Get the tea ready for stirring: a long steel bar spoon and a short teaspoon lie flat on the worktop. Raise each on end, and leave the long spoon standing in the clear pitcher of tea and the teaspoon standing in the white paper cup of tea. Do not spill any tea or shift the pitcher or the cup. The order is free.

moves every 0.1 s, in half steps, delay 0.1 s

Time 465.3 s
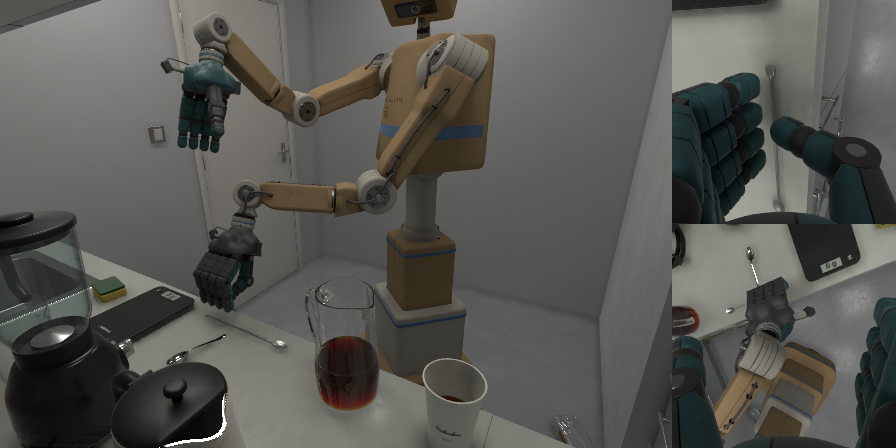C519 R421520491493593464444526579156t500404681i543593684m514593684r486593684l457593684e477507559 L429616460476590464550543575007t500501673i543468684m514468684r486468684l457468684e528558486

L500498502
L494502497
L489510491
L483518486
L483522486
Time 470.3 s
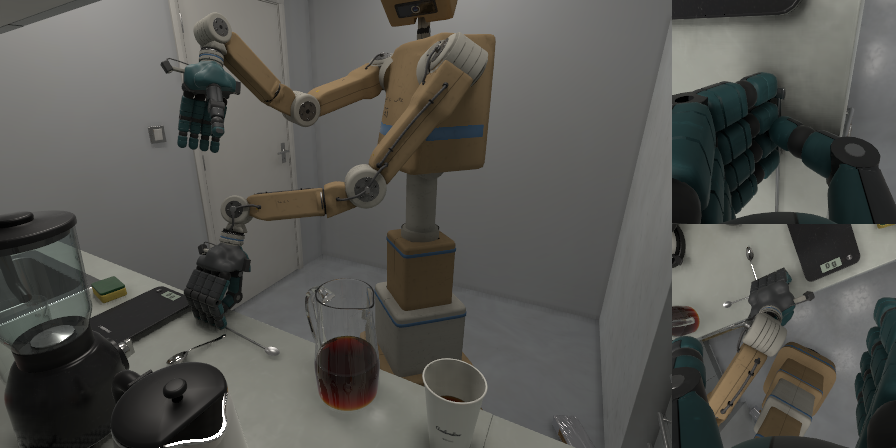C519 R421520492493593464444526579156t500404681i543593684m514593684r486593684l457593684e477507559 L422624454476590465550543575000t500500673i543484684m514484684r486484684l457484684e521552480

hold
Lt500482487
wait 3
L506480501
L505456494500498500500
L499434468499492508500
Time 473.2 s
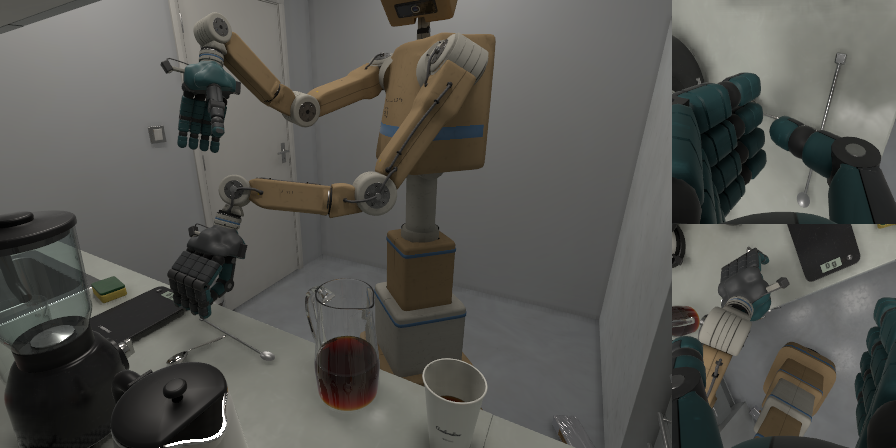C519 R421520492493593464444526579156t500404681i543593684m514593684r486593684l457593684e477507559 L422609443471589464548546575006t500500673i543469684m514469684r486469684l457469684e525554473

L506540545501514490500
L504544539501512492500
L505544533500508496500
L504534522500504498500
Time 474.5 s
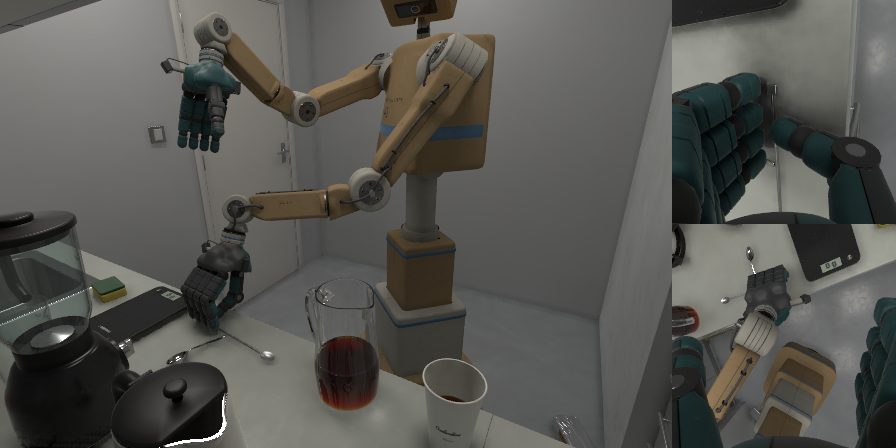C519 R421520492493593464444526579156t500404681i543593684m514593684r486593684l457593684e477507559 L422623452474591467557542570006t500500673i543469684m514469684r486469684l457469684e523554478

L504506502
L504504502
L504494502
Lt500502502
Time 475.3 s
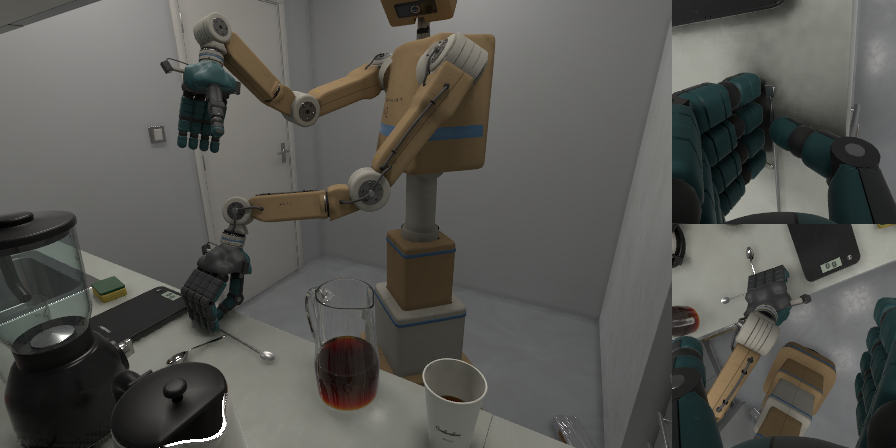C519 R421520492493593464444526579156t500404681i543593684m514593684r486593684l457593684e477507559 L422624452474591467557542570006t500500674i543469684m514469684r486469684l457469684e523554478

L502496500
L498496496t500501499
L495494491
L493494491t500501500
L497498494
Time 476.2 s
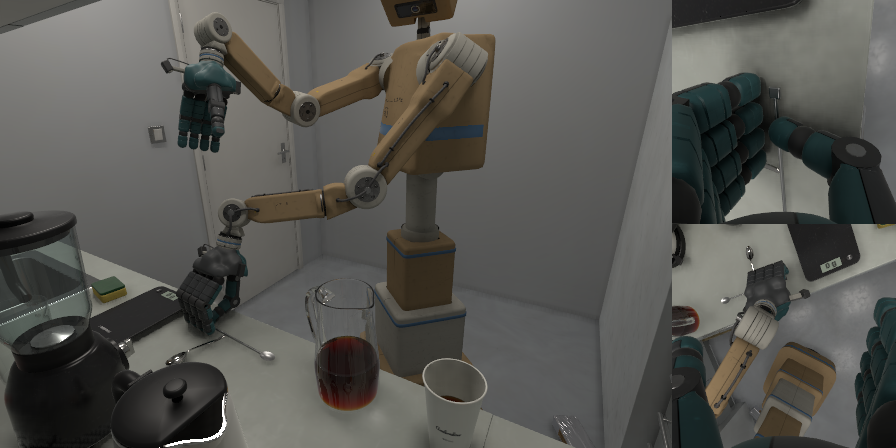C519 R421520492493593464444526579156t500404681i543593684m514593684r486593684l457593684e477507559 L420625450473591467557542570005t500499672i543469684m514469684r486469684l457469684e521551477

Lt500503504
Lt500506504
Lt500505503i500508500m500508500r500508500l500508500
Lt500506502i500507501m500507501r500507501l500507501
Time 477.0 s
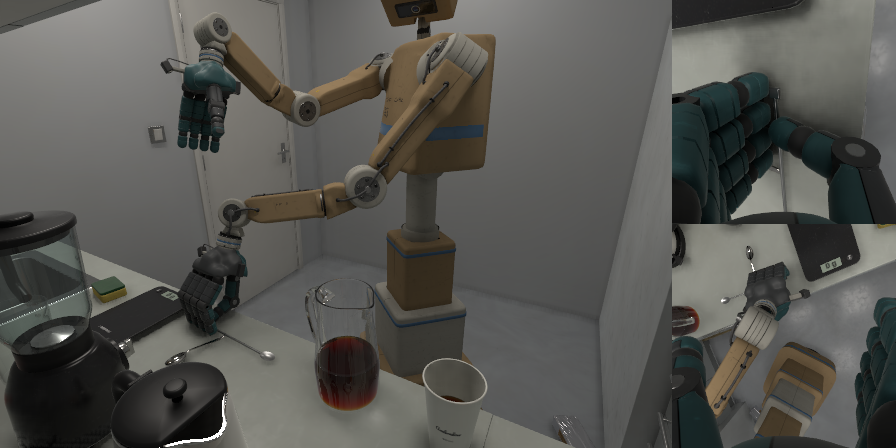C519 R421520492493593464444526579156t500404681i543593684m514593684r486593684l457593684e477507559 L420624450473591467557542570000t500500672i543477684m514477684r486477684l457477684e521551476

Lt500508505i500510498m500510498r500510498l500510498
Lt500506505i500509498m500509498r500509498l500509498
Lt500504505
Lt500501505i500502499m500502499r500502499l500502499
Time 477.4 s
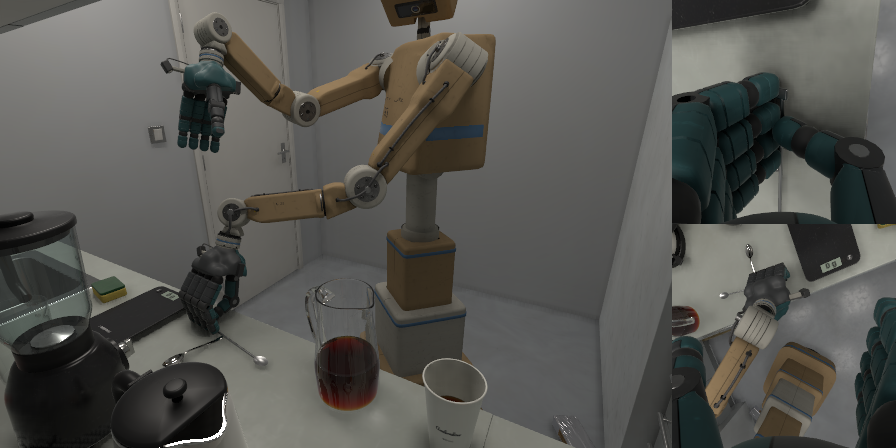C519 R421520492493593464444526579156t500404681i543593684m514593684r486593684l457593684e477507559 L419624449473590467557543570000t500503674i543486683m514486683r486486683l457486683e521551476

L509510507t500498503i500497499m500497499r500497499l500497499
Lt500496502i500494500m500494500r500494500l500494500
Lt500497500i500493500m500493500r500493500l500493500
Lt500499499i500508497m500508497r500508497l500508497
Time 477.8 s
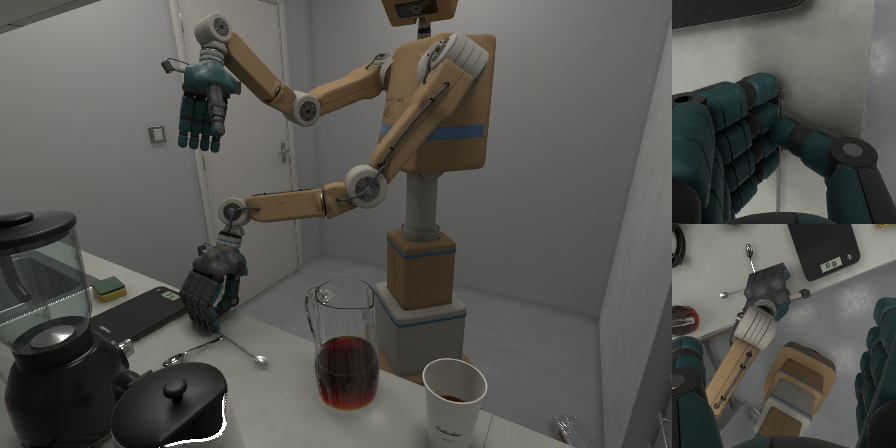C519 R421520492493593464444526579156t500404681i543593684m514593684r486593684l457593684e477507559 L420624450473590467557543570000t500499675i543483683m514483683r486483683l457483683e521551477

Lt500491491i500513496m500513496r500513496l500513496
Ll500512497
Li500508498l500507498
Li500506498l500505499
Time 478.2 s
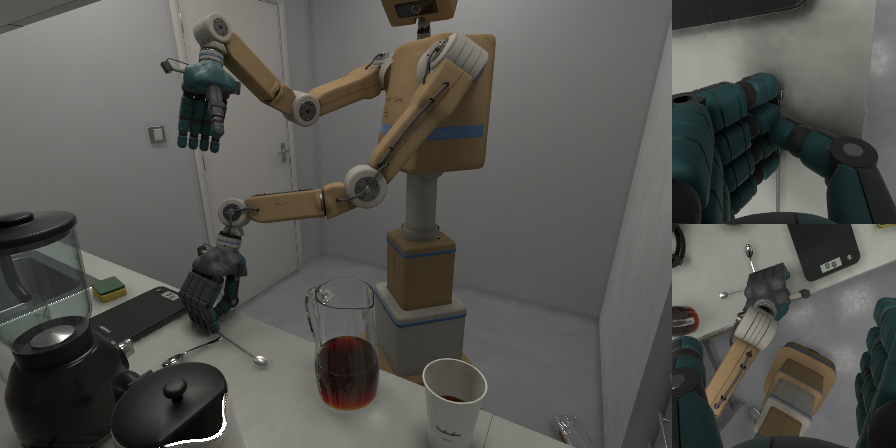C519 R421520492493593464444526579156t500404681i543593684m514593684r486593684l457593684e477506559 L419624450473590467557543570000t500499674i543485682m514485682r486485682l457485682e521551476

Lt500488492l500504499
Li500505498l500503499
Li500504499
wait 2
L510482505
L508454501500498502500
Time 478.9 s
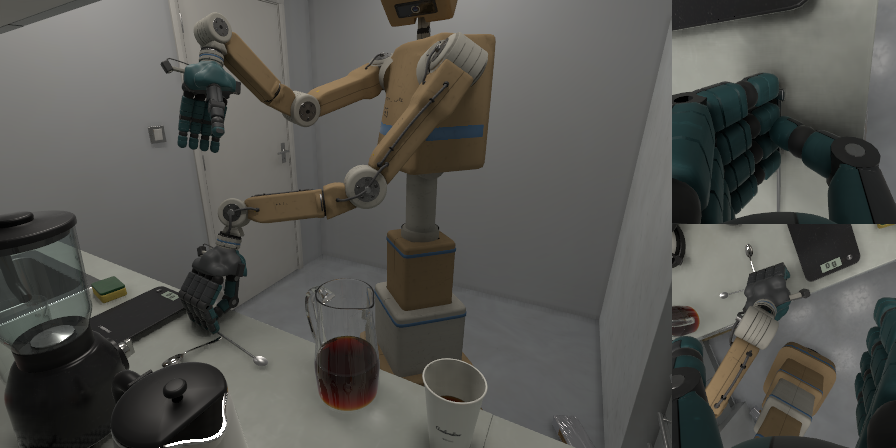C519 R421520492493593464444526579156t500404681i543593684m514593684r486593684l457593684e477507559 L420624450473590467557543570000t500500673i543485682m514485682r486485682l457485682e521552476

L504422484495494514500
L507406471492492521500
L512402463489490527500
L512406461487488531500
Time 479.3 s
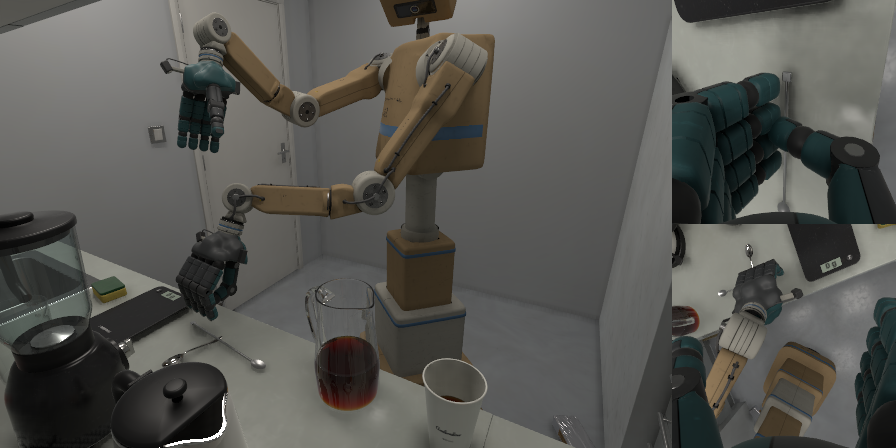C519 R421520492493593464444526579156t500404681i543593684m514593684r486593684l457593684e477507559 L420611446466587464550549571000t500499672i543486682m514486682r486486682l457486682e527556476

L508440475492492519500
hold
L500494500498498502500
hold
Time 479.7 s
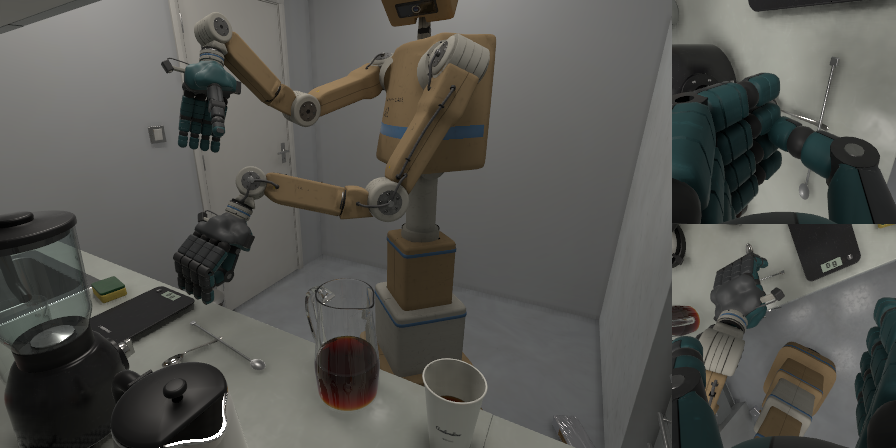C519 R421520492493593464444526579156t500404681i543593684m514593684r486593684l457593684e477507559 L422598440457580458539559571000t500499672i543486682m514486682r486486682l457486682e533560475

hold
hold
Lt500502501i500491501m500491501r500491501l500491501
hold
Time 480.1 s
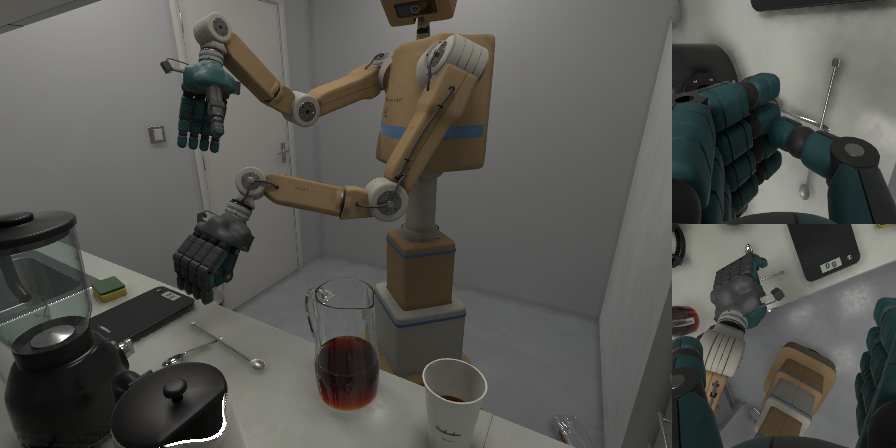C519 R421520492493593464444526579156t500404681i543593684m514593684r486593684l457593684e477507559 L422598440456579457538560571000t500499672i543486682m514486682r486486682l457486682e533560475

Li500491501m500491501r500491501l500491501
Lt500501501i500491501m500491501r500491501l500491501
Li500491500m500491500r500491500l500491500
Li500493500m500493500r500493500l500493500
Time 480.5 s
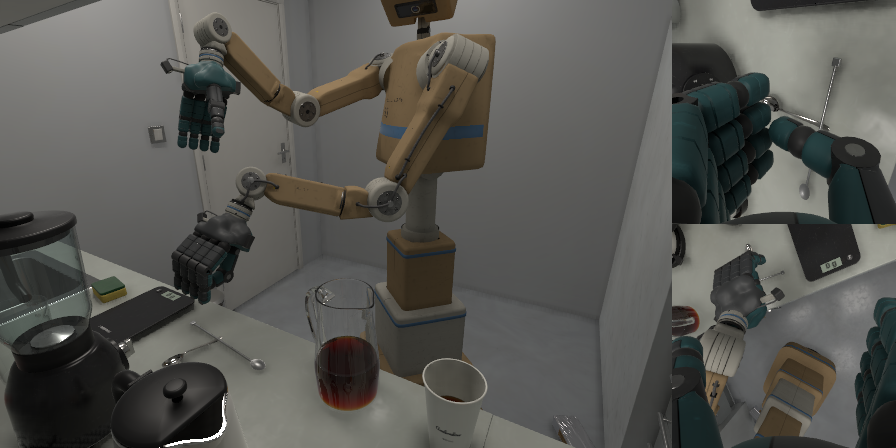C519 R421520492493593464444526579156t500404681i543593684m514593684r486593684l457593684e477507559 L422598440456579457538560571000t500500673i543475683m514475683r486475683l457475683e533560475

hold
hold
hold
Lt500493495i500491500m500491500r500491500l500491500
hold
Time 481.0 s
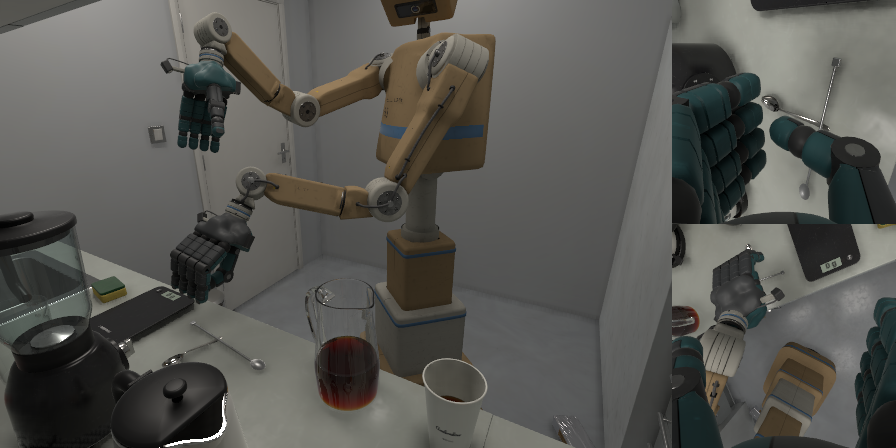C519 R421520492493593464444526579156t500404681i543593684m514593684r486593684l457593684e477507559 L422598440456579457538560571007t500499673i543467683m514467683r486467683l457467683e533560475

hold
Lt500497498
hold
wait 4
L501508510503502494500
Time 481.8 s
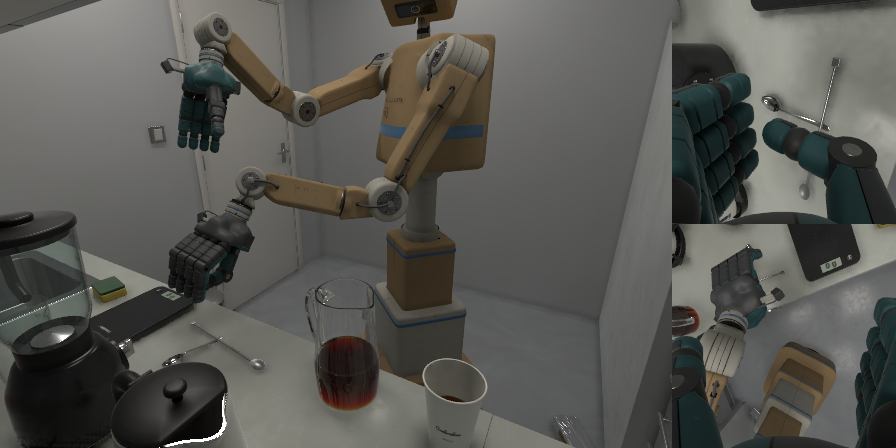C519 R421520492493593464444526579156t500404681i543593684m514593684r486593684l457593684e477507559 L422598440456579457538560571009t500494669i543460683m514460683r486460683l457460683e533560475

L502522518503506488500
L501542530504508482500
L502558540504508480500
L500556538504506482500
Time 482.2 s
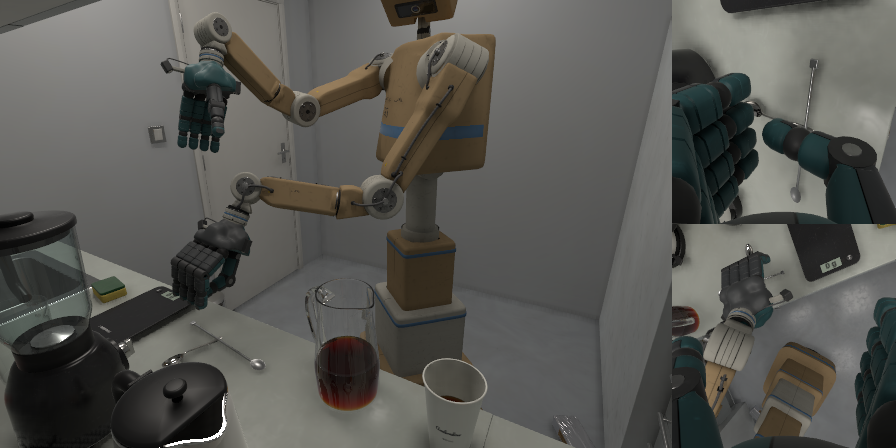C519 R421520492493593464444526579156t500404681i543593684m514593684r486593684l457593684e477507559 L422607445464585461548553570009t500494669i543460683m514460683r486460683l457460683e529557477

L503546530504506484500
L504528518505506488500
L505518511505504492500
L504506504
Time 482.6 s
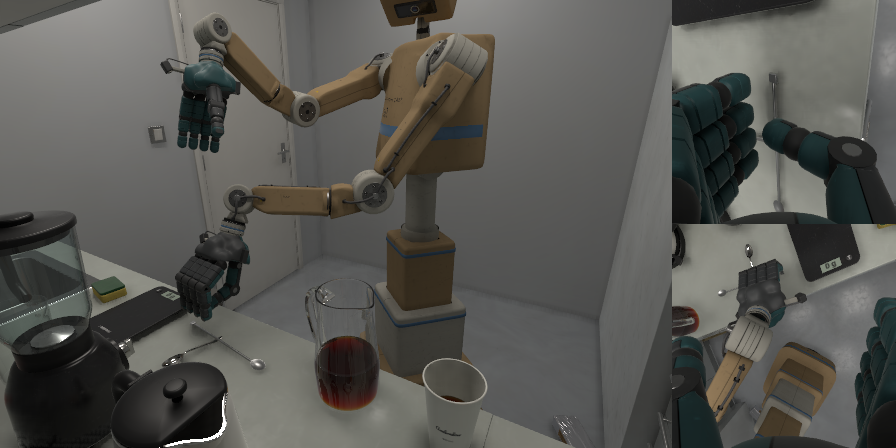C519 R421520492493593464444526579156t500404681i543593684m514593684r486593684l457593684e477507559 L422615449471589464555546569009t500494669i543460683m514460683r486460683l457460683e526555478

hold
hold
hold
L498506500
L493516493
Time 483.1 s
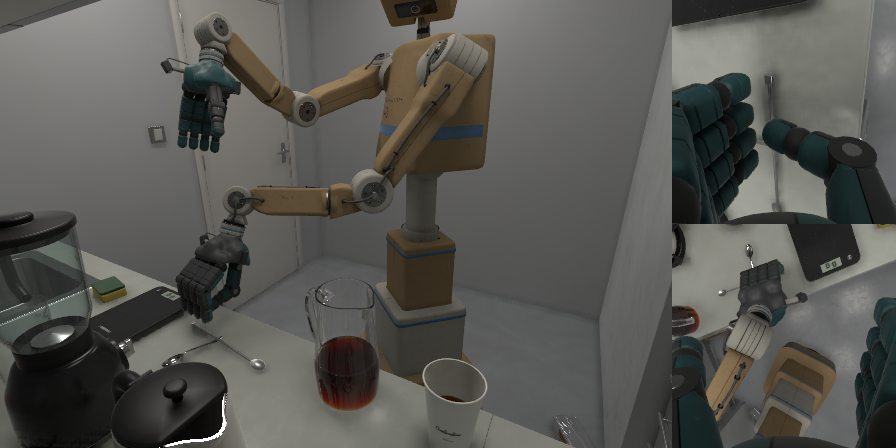C519 R421520492493593464444526579156t500404681i543593684m514593684r486593684l457593684e477507559 L422616450471589465556545570009t500494669i543460683m514460683r486460683l457460683e525555478

L491522491
L493524493498502500500
R504496504 L498520498
L502512500
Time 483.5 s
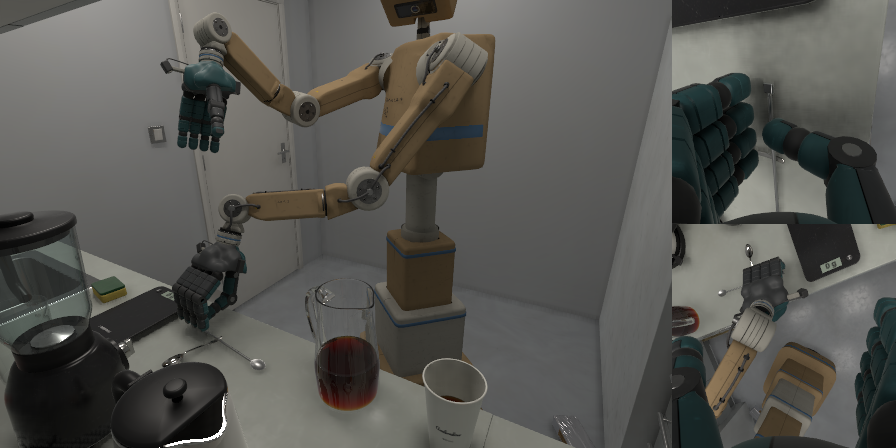C519 R421520492493593464444526579156t500404681i543593684m514593684r486593684l457593684e477507559 L419622448472589465556545569009t500494669i543460683m514460683r486460683l457460683e522552476

L502502502
hold
hold
hold
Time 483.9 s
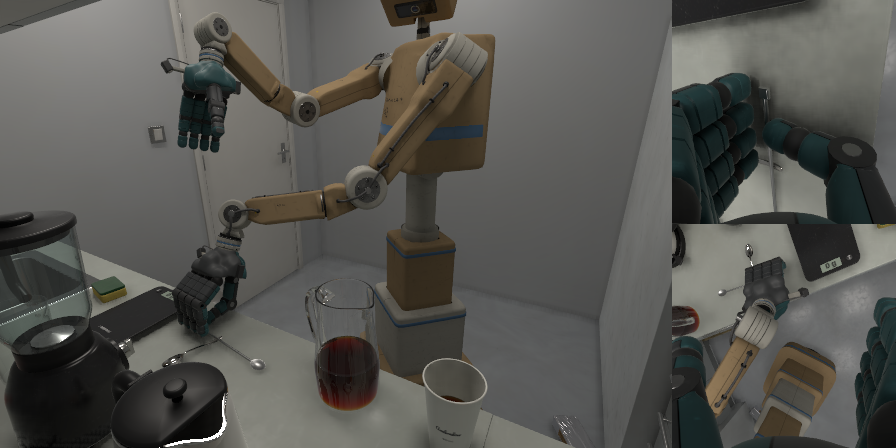C519 R421520492493593464444526579156t500404681i543593684m514593684r486593684l457593684e477507559 L419624447471589464556546569009t500494669i543460683m514460683r486460683l457460683e521552476

hold
L504498502
L504502502
L504506502
L504506502
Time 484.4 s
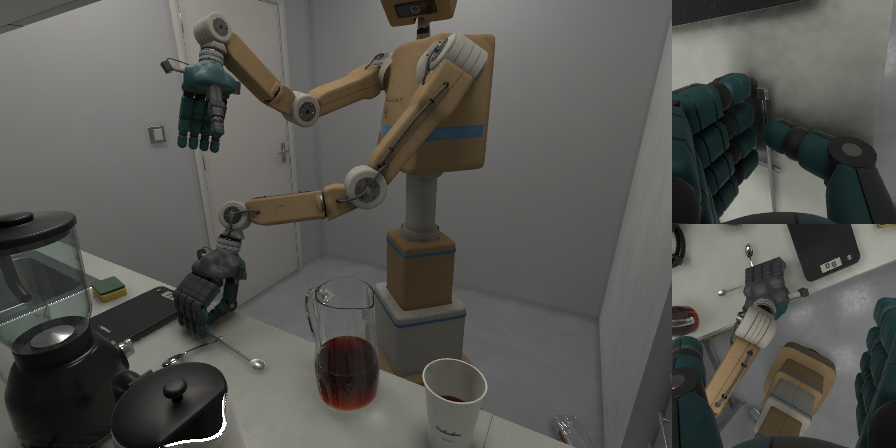C519 R421520492493593464444526579156t500404681i543593684m514593684r486593684l457593684e477507559 L419625447472589464556546569009t500494669i543460683m514460683r486460683l457460683e521552476

L504504502
L504494502
Lt500501501
L504494502
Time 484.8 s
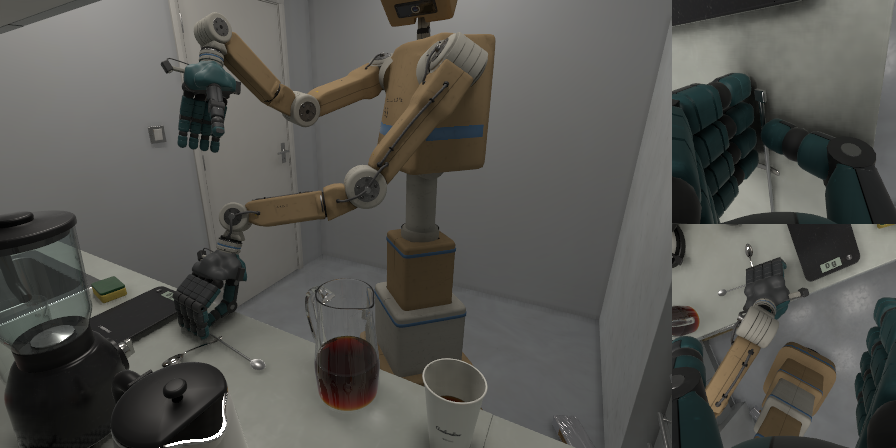C519 R421520492493593464444526579156t500404681i543593684m514593684r486593684l457593684e477507559 L419626447471589464556546569008t500493668i543460683m514460683r486460683l457460683e521551476

R504496504
hold
hold
L500494500
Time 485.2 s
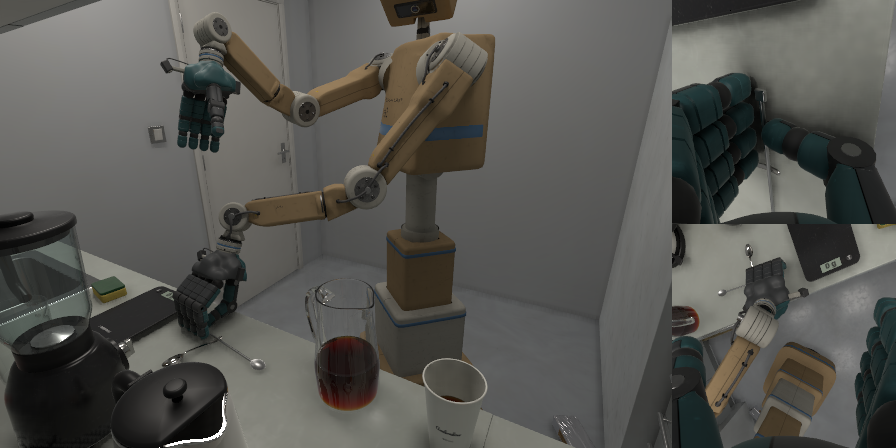C519 R421520492493593464444526579156t500404681i543593684m514593684r486593684l457593684e477507559 L419626447471589464556546569008t500493669i543460683m514460683r486460683l457460683e521552476

L496494496
L497494494
L499496494
L498496496
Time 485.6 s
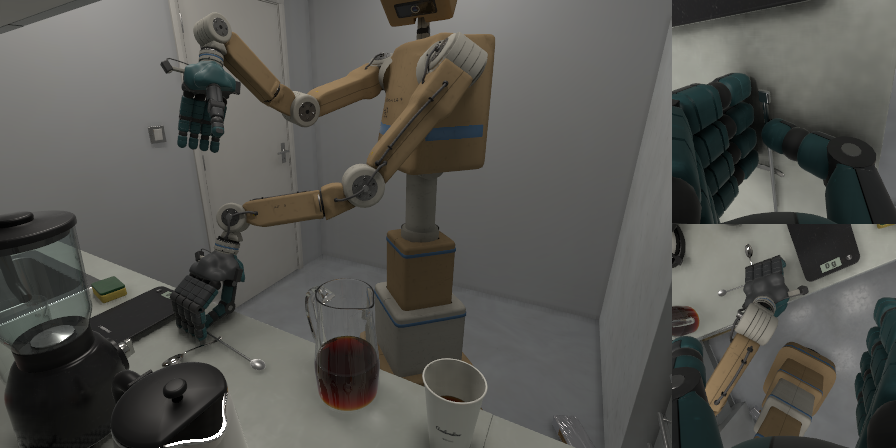C519 R421520492493593464444526579156t500404681i543593684m514593684r486593684l457593684e477507559 L418626446472589464556545569008t500493669i543460683m514460683r486460683l457460683e519550476

L502500500
Lt500501500
Lt500502500
Lt500503501
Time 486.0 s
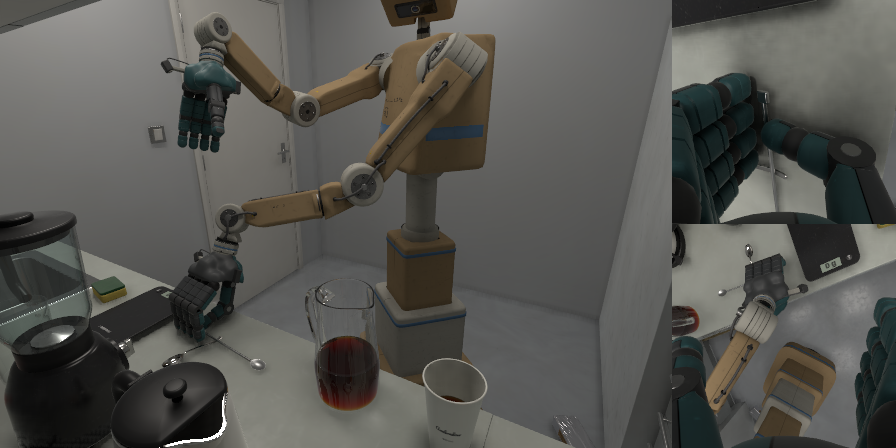C519 R421520492493593464444526579156t500404681i543593684m514593684r486593684l457593684e477507559 L417626446471589464556546569007t500493668i543460683m514460683r486460683l457460683e519549475

Lt500504502
Lt500505504
L506500503495500506500t500505504
L506500503489500509500t500506505
L506502505t500505505
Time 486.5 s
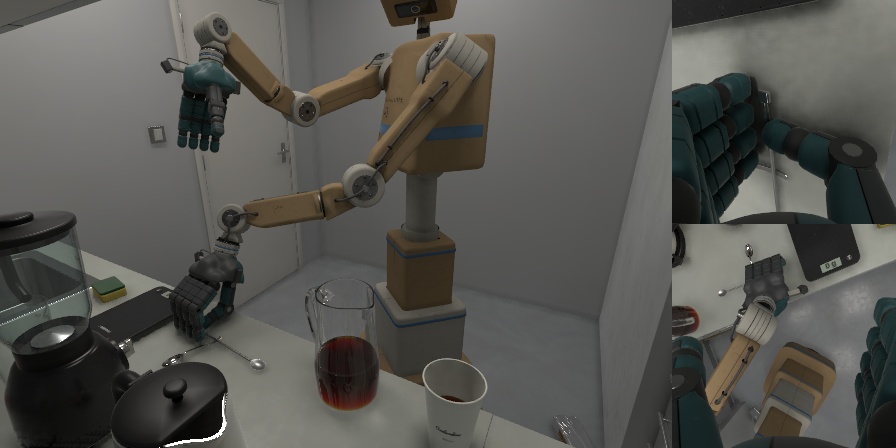C519 R421520492493593464444526579156t500404681i543593684m514593684r486593684l457593684e477507559 L417626445469587462555549568009t500494669i543460683m514460683r486460683l457460683e519550476

hold
L506502503500500500500
Lt500504503
Lt500504502
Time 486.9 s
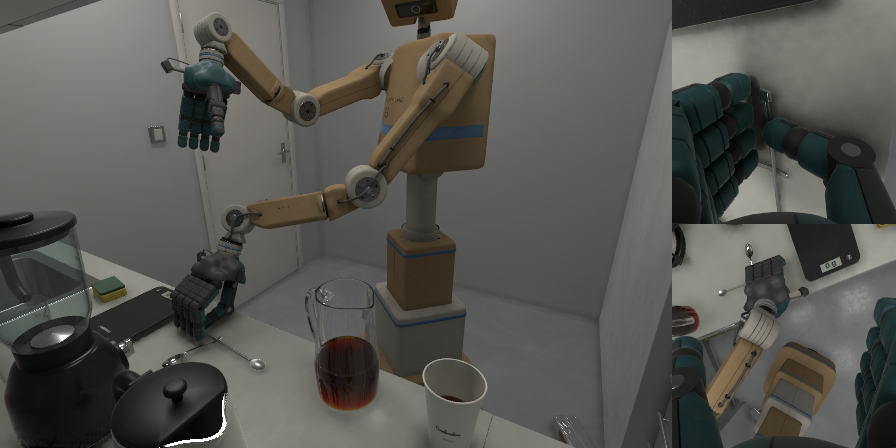C519 R421520492493593464444526579156t500404681i543593684m514593684r486593684l457593684e477507559 L417626445467586460554552567009t500494670i543460683m514460683r486460683l457460683e521552477

Li500506500m500506500r500506500l500506500
L504504502t500502500
Lt500502499
hold
Li500501500m500501500r500501500l500501500
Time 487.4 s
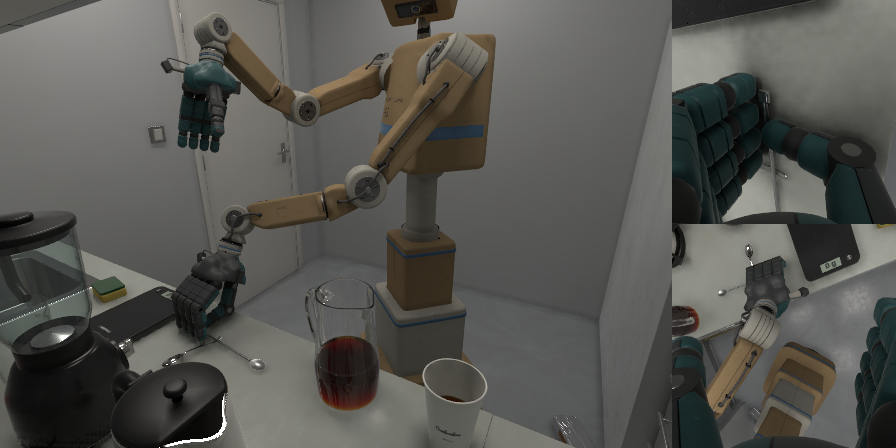C519 R421520492493593464444526579156t500404681i543593684m514593684r486593684l457593684e477506559 L417626446468586460554551567002t500493668i543465683m514465683r486465683l457465683e521552477

Lt500504503
Lt500505505
Lt500505506
Lt500505507
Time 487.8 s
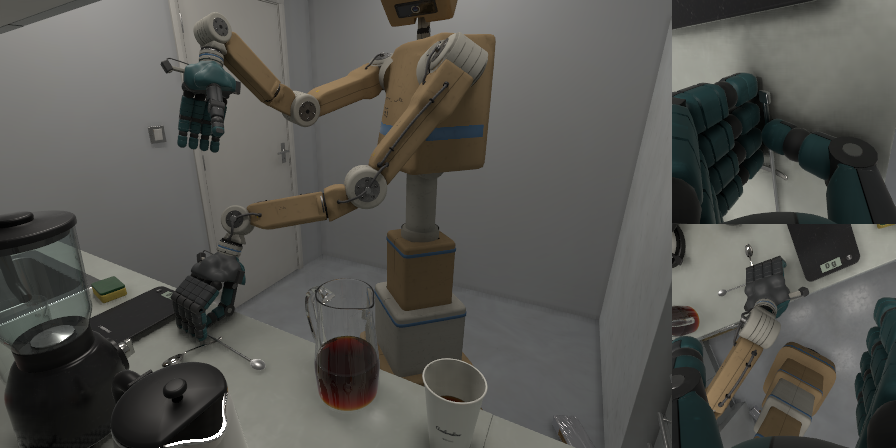C519 R421520492493593464444526579156t500404681i543593684m514593684r486593684l457593684e477507559 L417626445468586460554552567002t500494668i543466683m514466683r486466683l457466683e521552477

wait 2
Lt500505504
Lt500505502
Lt500510504i500508500m500508500r500508500l500508500
Lt500497496i500506502m500506502r500506502l500506502
